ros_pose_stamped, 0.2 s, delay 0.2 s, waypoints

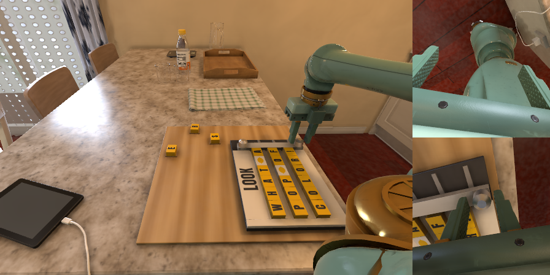R 294 -585 61, 1 1 -100, -70 -71 -1, 34. L 320 189 315, 0 0 -100, 0 -100 0, 110. Base. Head -45 36. Camera 154 -62 406, 57 -57 -59, -71 -71 0
right_pose: {position: {x: 0.2943, y: -0.5848, z: 0.0611}, orientation: {x: -0.926, y: 0.378, z: -0.002, w: 0.004}}
right_gripper: {position: 0.0345}
left_pose: {position: {x: 0.3200, y: 0.1888, z: 0.3148}, orientation: {x: -1.000, y: 0.000, z: 0.001, w: 0.001}}
left_gripper: {position: 0.1100}
base: {forward: 0.0000, left: 0.0000, turn_left: 0.000}
head: {pan: -0.785, tilt: 0.628}

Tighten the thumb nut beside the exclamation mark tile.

right_pose: {position: {x: 0.2938, y: -0.5843, z: 0.0610}, orientation: {x: -0.934, y: 0.358, z: -0.005, w: 0.003}}
right_gripper: {position: 0.0005}
left_pose: {position: {x: 0.3206, y: 0.1889, z: 0.3142}, orientation: {x: -1.000, y: 0.000, z: 0.000, w: 0.000}}
base: {forward: 0.0002, left: -0.0001, turn_left: 0.000}
head: {pan: -0.773, tilt: 0.632}
